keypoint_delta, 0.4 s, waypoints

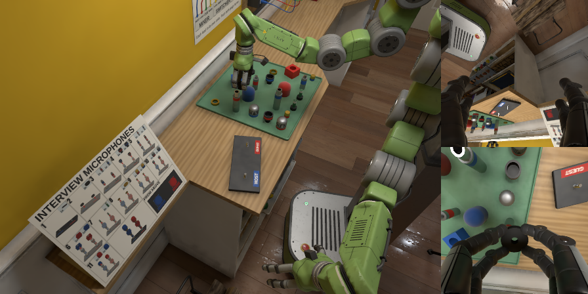R 88 777 994, 0 100 1, -33 0 -94, 18, tips 19 -17 146, 18 17 145, -18 18 146, -18 -16 145. L 193 803 295, -18 87 47, -94 0 -35, 126, tips 18 74 147, 18 -74 147, -18 -74 147, -18 74 147. Base. Camera 946, 0 76 65, 100 0 0

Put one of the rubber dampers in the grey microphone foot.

R501502343494500486508499513t499512495i502485494m502482493r502514495 L500500500 B500500500
